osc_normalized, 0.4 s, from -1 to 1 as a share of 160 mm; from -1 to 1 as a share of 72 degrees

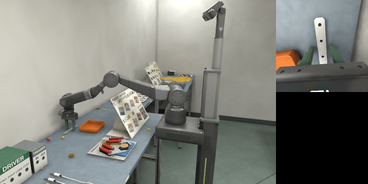R 799 143 16, 0 0 -100, 100 1 0, 46. Base. Camera -122 1335 644, 31 -92 -24, -95 -32 0

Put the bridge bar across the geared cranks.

[0.003, -0.003, -0.010, 0.006, 0.003, 0.000, 0.89, 0.000, 0.000, 0.000]
